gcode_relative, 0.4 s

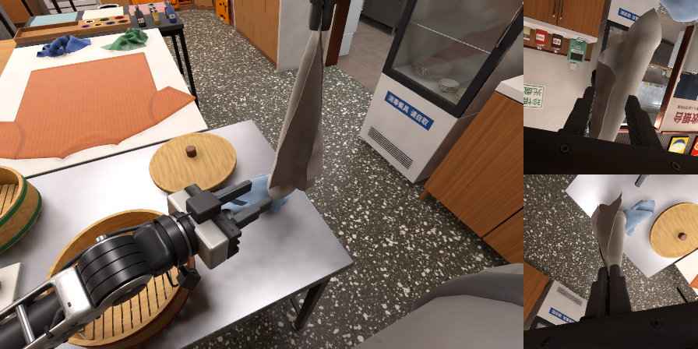R 385 -228 1227, 13 -7 -99, 47 88 0, 2. L 342 -121 994, 30 -93 -21, 95 31 0, 37. Base. Head -24 48. Camera 112 -32 1321, 61 -27 -74, -41 -91 0

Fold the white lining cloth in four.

T1 G91 G1 X0.0 Y0.0 Z0.0 A0.0 B0.0 C0.0 S0.4
T2 G91 G1 X10.1 Y-28.0 Z-7.5 A-3.3 B-1.5 C-1.5 S32.8
